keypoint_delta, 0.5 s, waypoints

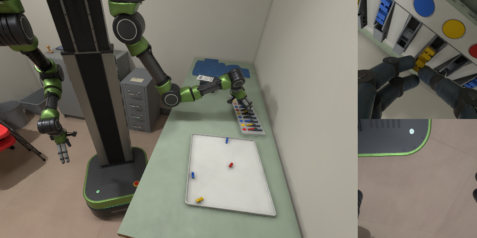R -616 824 712, 7 99 -13, 33 -15 -93, 126, tips 0 -75 146, 12 74 147, -12 74 147. L 425 597 884, 63 76 -15, -28 41 87, 0, tips 0 9 145, 12 -11 147, -12 -4 145. Base. Camera 1476, 2 62 79, 100 -3 0

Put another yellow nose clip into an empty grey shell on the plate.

R500500500t500500500i500500500m500500500 L497506516502495474500491476t500495498i500507497m500500500 B501500500
